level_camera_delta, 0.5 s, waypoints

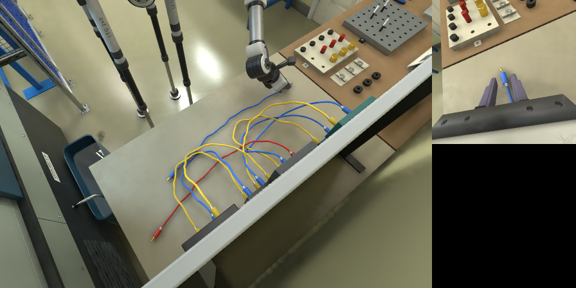R 276 733 618, 64 71 30, 42 0 -91, 30. Base. Camera 769, -1 90 43, 100 1 0

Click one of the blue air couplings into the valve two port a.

R511519507500500500500 B500500500
